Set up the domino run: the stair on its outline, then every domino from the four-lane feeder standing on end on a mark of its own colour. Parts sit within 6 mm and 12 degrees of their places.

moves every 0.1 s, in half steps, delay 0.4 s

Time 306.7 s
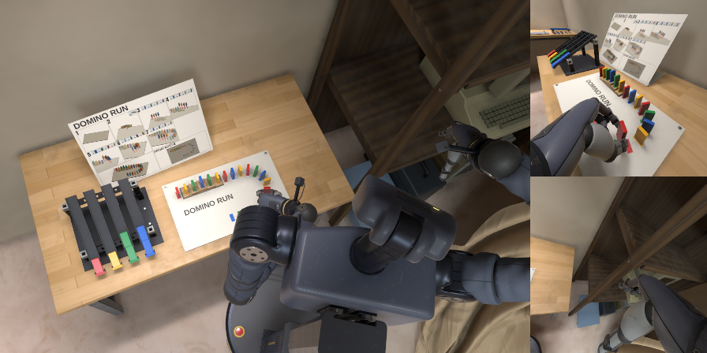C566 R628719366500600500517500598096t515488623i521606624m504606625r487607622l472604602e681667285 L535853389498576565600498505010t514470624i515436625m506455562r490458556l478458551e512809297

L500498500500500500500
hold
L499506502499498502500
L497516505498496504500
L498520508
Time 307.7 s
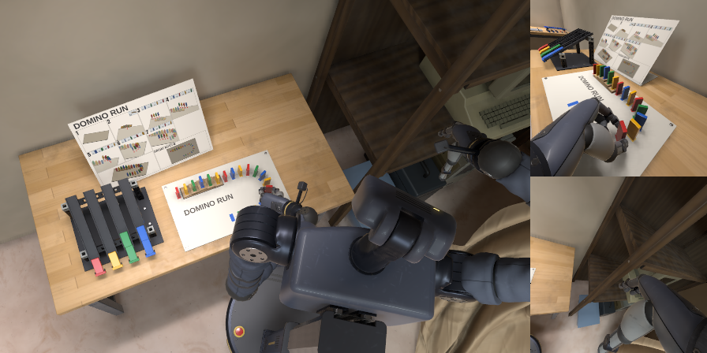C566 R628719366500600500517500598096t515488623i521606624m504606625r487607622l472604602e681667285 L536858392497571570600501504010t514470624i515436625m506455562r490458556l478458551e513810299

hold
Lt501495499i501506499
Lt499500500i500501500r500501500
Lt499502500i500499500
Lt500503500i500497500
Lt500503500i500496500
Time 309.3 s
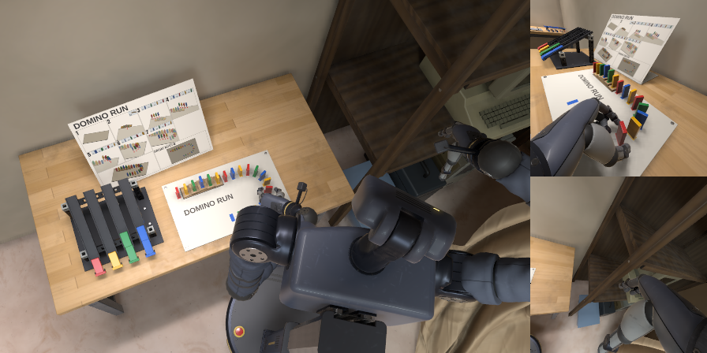C566 R628719366500600500517500598096t515488623i521606624m504606625r487607622l472604602e681667285 L536858391497571570600501504023t515479624i515427626m506456572r490459562l478461556e512810299

L445474452486494498500e456484461
L422478449477492493500e450478456
L405482448472490493500e444474455
L397484446472490493500e438470457
L394486447472490493500e437466461
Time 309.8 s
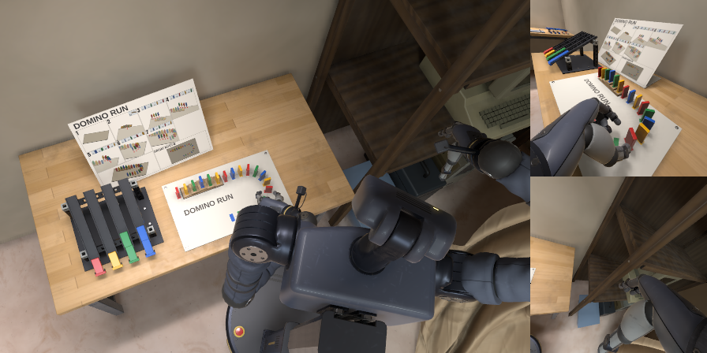C566 R628719366500600500517500598096t515488623i521606624m504606625r487607622l472604602e681667285 L531852383496574568600501505023t515479624i515427626m506457574r490459565l479461559e506807291

L394488449472490493500e439464466
L393488451471490495500e441462470
L393488451471490495500e444458473
L393488451472490493500e445456476
L394488449470490492500e446456479
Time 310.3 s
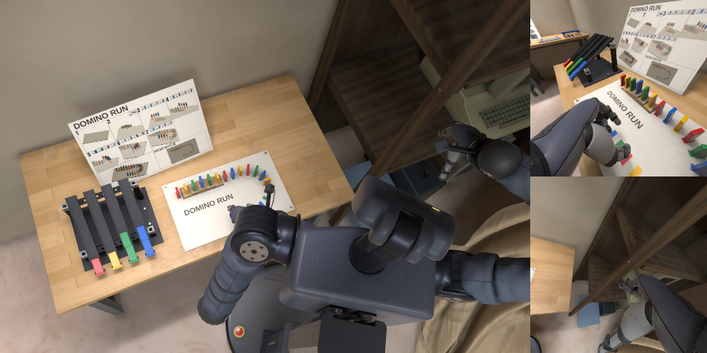C566 R627719366500600500517500598096t515488623i521606624m504606625r487607622l472604602e682667285 L505848368497588547599496514023t515479624i515427626m506457574r490459566l479461559e489798280

L394488449469490494500e451456483
L393490451471490495500e455454487
L393490451472490493500e459456489
L393490451470490492500e461460494
L393490451470490492500e462464500
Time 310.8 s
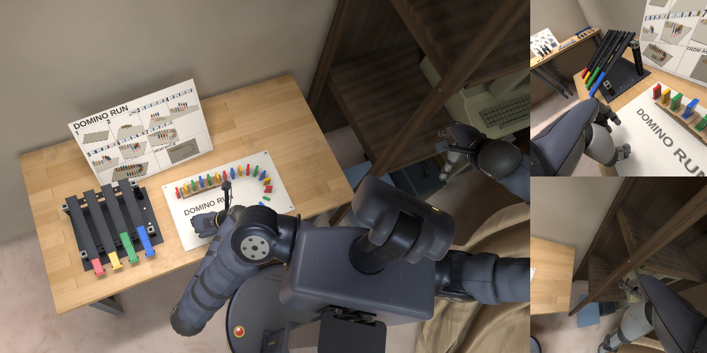C566 R627719366500600500517500598096t515488623i521606624m504606625r487607622l472604602e682667285 L475845353500598521597495524023t515479624i515427626m506457574r490459566l479461559e474786273

L393492451471492495500e463464504
L391496450471492495500e464468510
L397502455472490493500e466476519
L410512461474490494500e468484529
L435524478479494497500
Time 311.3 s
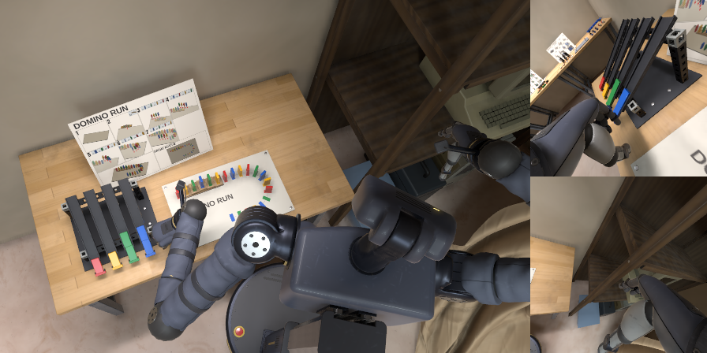C566 R627719366500600500517500598096t515488623i521606624m504606625r487607622l472604602e682667285 L446843339506600494594496534023t515479624i515427626m506457574r490459566l479461559e463775271

L464536496
L485538504
L496528503
L501514503
hold
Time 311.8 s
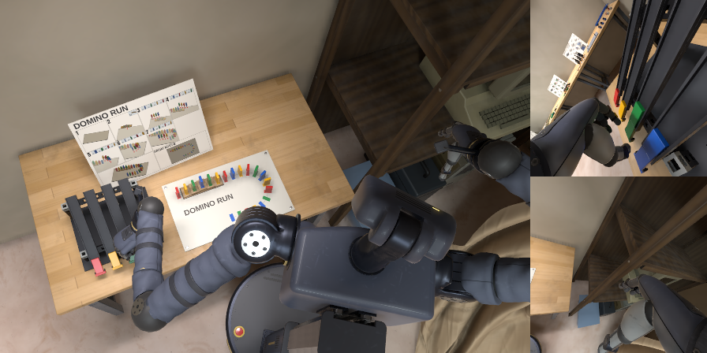C566 R627719366500600500517500598096t515488623i521606624m504606625r487607622l472604602e682667285 L423846329513596473591499541023t515479624i515427626m506457574r490459566l479461559e457772278

hold
hold
Lt500496500i500506500
hold
Lt500496500i500506500
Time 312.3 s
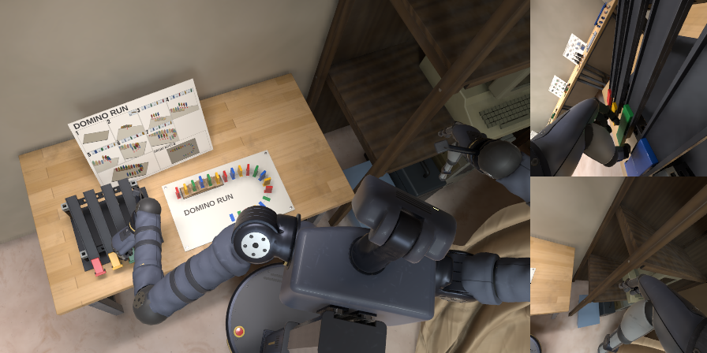C566 R627719366500600500517500598096t515488623i521606624m504606625r487607622l472604602e681667285 L422852330512596473591500541023t515479624i515427626m506457574r490459566l479461559e457774280

Lt500496500i500506500
Li500506500
Lt500497500i500506500
Lt500496500i500501499
Lt500496500i500501499
Lt500497499i501507498
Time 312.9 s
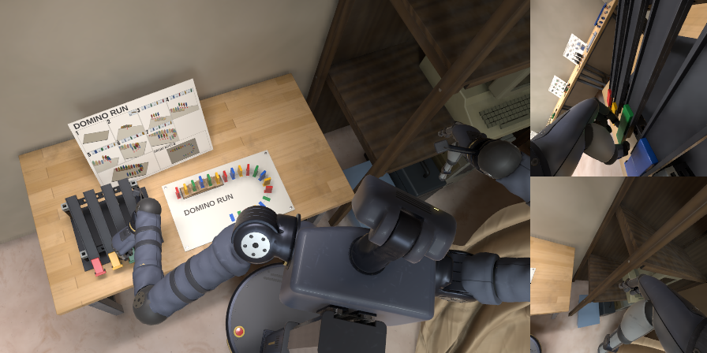C566 R627719366500600500517500598096t515488623i521606624m504606625r487607622l472604602e681667285 L422852330512596473591500541014t515474624i515434626m506457574r490459566l479461559e457774280

Lt501494498i502512497m500500497r500500498l500500498
Lt501490497i503516496r500500497
Li502514496m500500497l501500497
L503496499m500500497r500500497
L504492497m500500497r500500497l501499498
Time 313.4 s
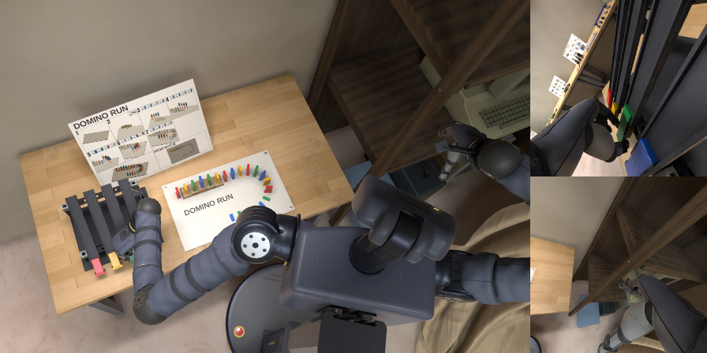C566 R627719366500600500517500598096t515488623i521606624m504606625r487607622l472604602e681667285 L422852330512596473591500541011t515472624i515435626m506457574r490459566l479461559e457774280

L508480493504502500500m500500497l500500498
L517466488513508500500m500500497r500500497l500500498
L534458494522514500500e543496434
L556458509524516500500t501489497m500500497r500499497l500499498e569524440
L576468532523516502500e564530460
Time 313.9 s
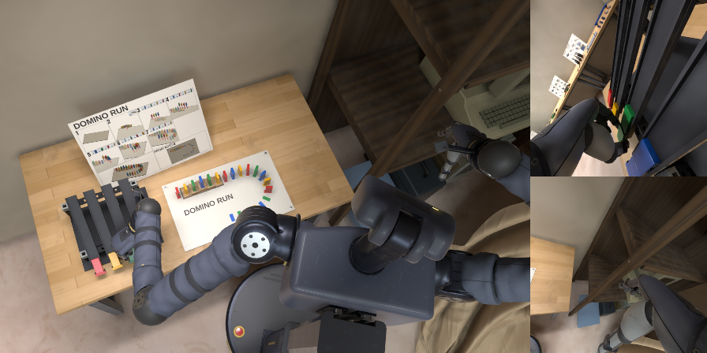C566 R627719366500600500517500598096t515488623i521606624m504606625r487607622l472604602e681667285 L422851329512596473591500541010t515472624i515437626m507456570r490459561l479461556e457774279

L592482553524516500500i502512497m500500497r500499498l500499498e544526481
L603496563524516500500e535526492
L607502564526516501500e533530500
L609504563527516500500m500499499r499499499l500499499e533532505
L611506560525516499500e536534508
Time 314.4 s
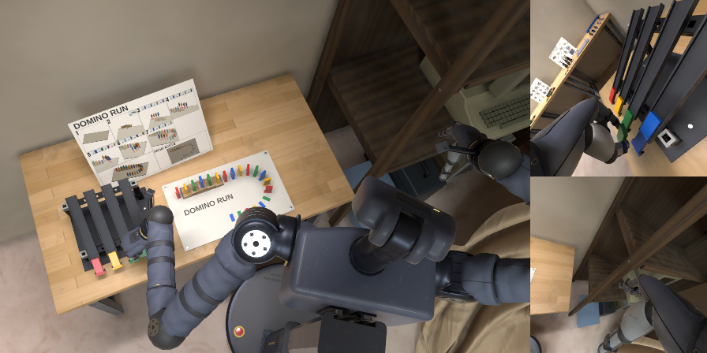C566 R628719366500600500517500598096t515488623i521606624m504606625r487607622l472604602e681667285 L436841333509599492596494527011t515473624i515438625m507456565r490459557l479460552e471776265

L613506556524516500500e540534510
L613508556525516499500e541534511
L614508554525516499500e543534512
L614510550525516499500e548534512
L615510546527516500500e536528517
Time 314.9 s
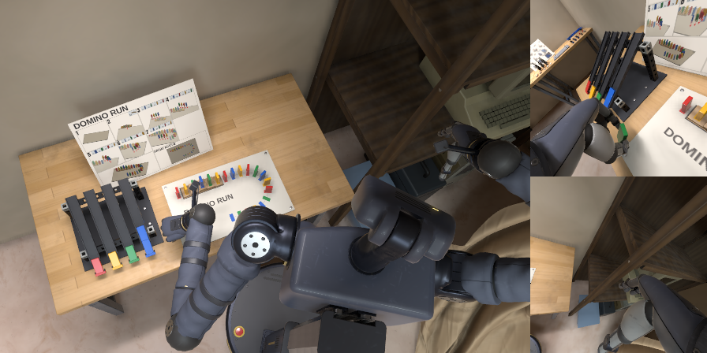C566 R627719366500600500517500598096t515488623i521606624m504606625r487607622l472604602e681667285 L463841349509599512599490512011t515473624i516438626m507456563r490458556l478459551e478784266

L619510544526516501500e527526522
L617510543524516500500e514528536
L617514543525516499500e517530539
L607518540525516499500e519528538
L595522539525516499500e518524535
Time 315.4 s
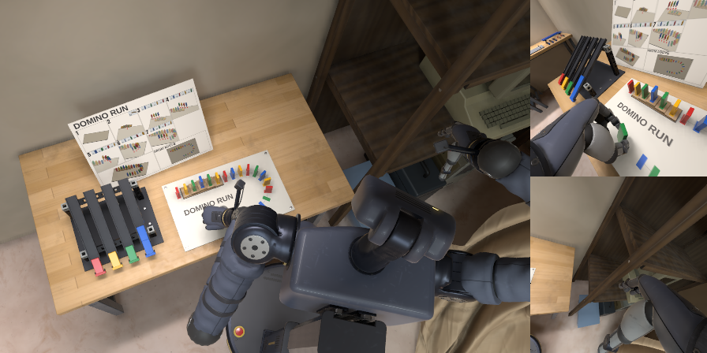C566 R628719366500600500517500598096t515488623i521606624m504606625r487607622l472604602e681667285 L498844365512593535599490493011t515473624i516438626m507455563r490458556l478458551e491794271

L574526535525516499500e505518536
L552530531524516500500e495512529
L529530527524516500500
L513526519522516500500
L505516509516512499500
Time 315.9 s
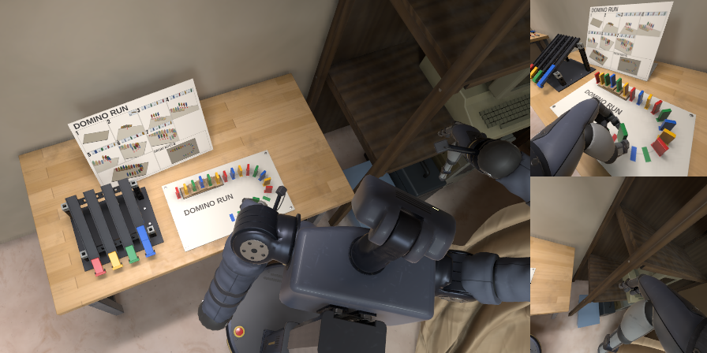C566 R628719366500600500517500598096t515488623i521606624m504606625r487607622l472604602e681667285 L527848377518582554597494477011t515473624i516438626m507455563r490458556l478458551e496802282

L501506503509506500500
hold
hold
hold
L496510505498498499500
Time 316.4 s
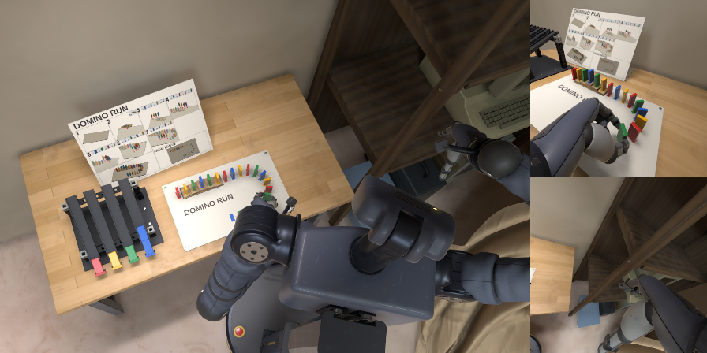C566 R627719366500600500517500598096t515488623i521606624m504606625r487607622l472604602e681667285 L534854383526571565593500464011t515473624i516438626m507455563r490458556l478458551e493802285

L496520509496496500500
L498520508
L499516502500498500500
hold
hold
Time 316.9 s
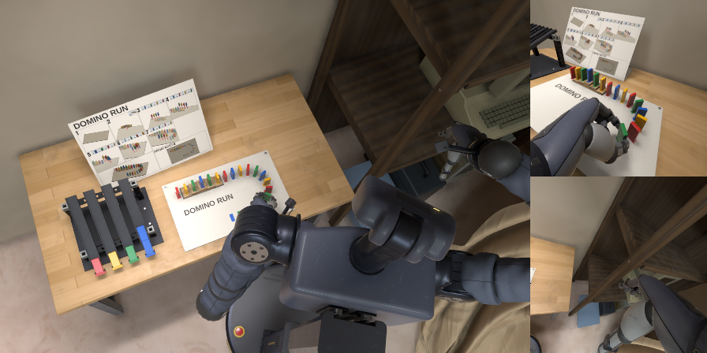C566 R627719366500600500517500598096t515488623i521606624m504606625r487607622l472604602e681667285 L533856384525572565594499465011t515473624i516438626m507455563r490458556l478458551e494803286

hold
hold
Lt501491498i501509497r500499500
L500502500t500497499i500503499r500499500
Lt500501500i500499500r500501500
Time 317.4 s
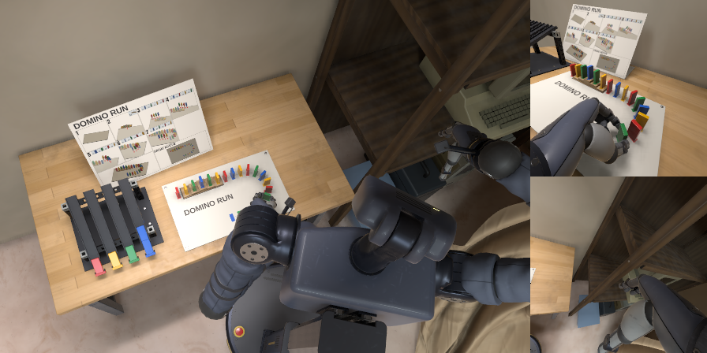C566 R627719366500600500517500598096t515488623i521606624m504606625r487607622l472604602e681667285 L533858384524572565594499466011t516473624i516438626m507455563r490458556l478458551e495803286

Lt500502500i500498500r500501500
Lt500503500i500497500
Lt500504500i500496500
Lt500507500i500490500m500501505r500500503l501502502
Lt500504500m500501506r500501504l501502505
Lt500501500i500495499m500500507r500501507l500501504
Lm499500506l500501503
Lm499500505r500501505l500500503
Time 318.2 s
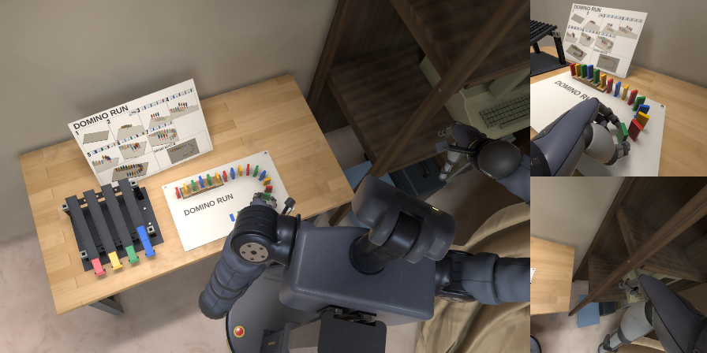C566 R627719366500600500517500598096t515488623i521606624m504606625r487607622l472604602e681667285 L533858384524572565594499466018t516477624i516433626m507455563r490458556l478459551e495803286

L498492495r500500502
L493484486r500500502l500499503
L486474473l501500502
L477468465497500501500
L455470459491494500500e462472468
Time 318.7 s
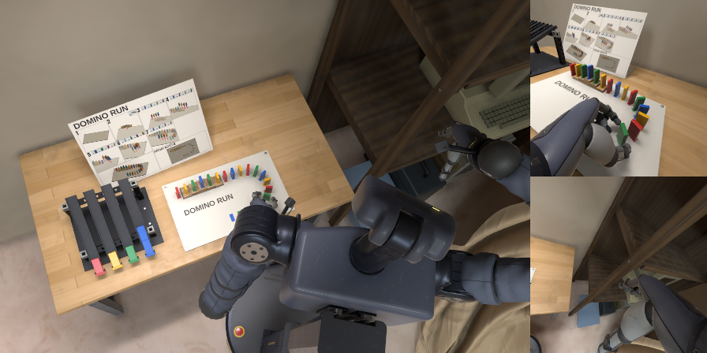C566 R627719366500600500517500598096t515488623i521606624m504606625r487607622l472604602e681667285 L533858384524572565594499466023t516480624i516427625m506456573r490460565l478461557e494803286

L431478458483488499500e456468472
L410492461474482499500e455466478
L397500466467480500500e456468486
L394502467465478499500e457470493
L394502467465478499500e456472499
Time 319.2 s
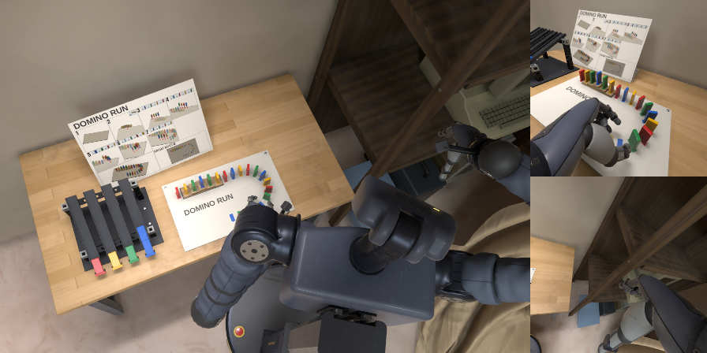C566 R628719366500600500517500598096t515488623i521606624m504606625r487607622l472604602e681667285 L525851376523575562595498469023t516479624i516426625m506456574r490460566l479461559e486796278

L393500464464478501500e455472501
L393496464464478501500e456470503
L395490461465478499500e458468504
L396486459465478499500e460468505
L399482456464478501500e463470507
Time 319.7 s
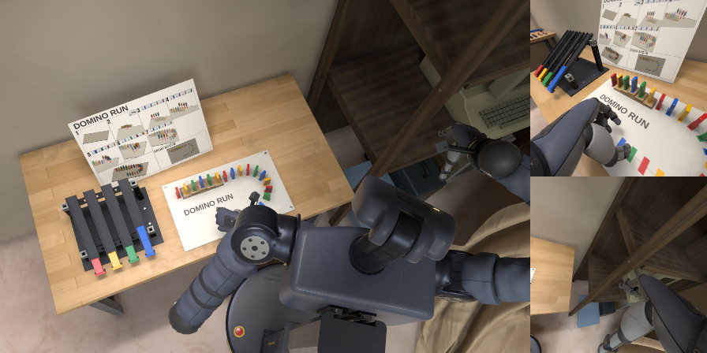C566 R627719366500600500517500598096t515488623i521606624m504606625r487607622l472604602e681667285 L500851366515589543599490487023t516479624i516426625m506456574r490460566l479461559e476789276

L401480453464476501500e468470507
L402476451464476501500e469470505
L403474449464478501500e471470506
L404474445464478501500e472472507
L406478446465478499500e475476510
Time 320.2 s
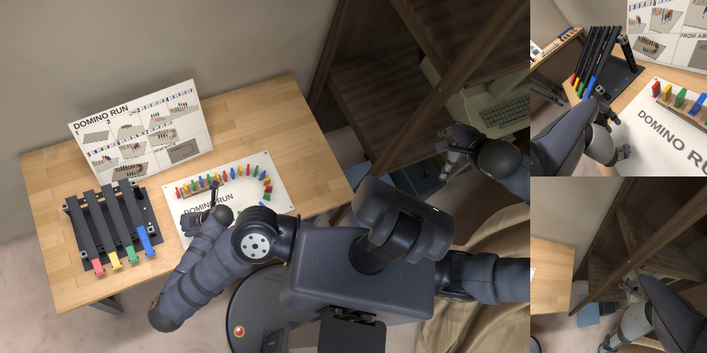C566 R627719366500600500517500598096t515488623i521606624m504606625r487607622l472604602e682667285 L468848353509599511599489513023t516479624i516426625m506456574r490460566l479461559e463778276

L418498454470482499500e479486516
L434522466476486500500e485496522
L460538485486492502500e492510525
L483544503e500516522
L495536506
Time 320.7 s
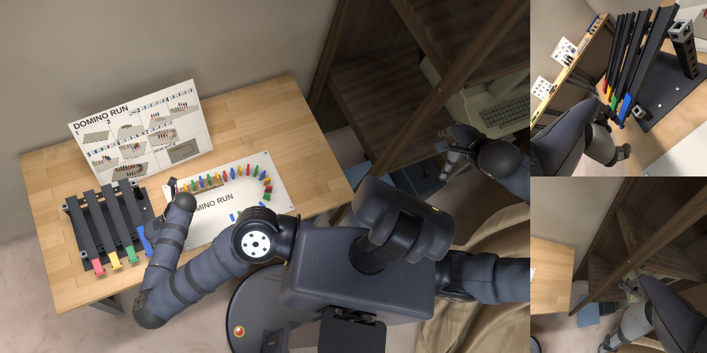C566 R627719366500600500517500598096t515488623i521606624m504606625r487607622l472604602e682667285 L442842337511598481593496536023t516479624i516426625m506456574r490460566l479461559e456772278

L497520505
L499508502
L500502500
hold
hold
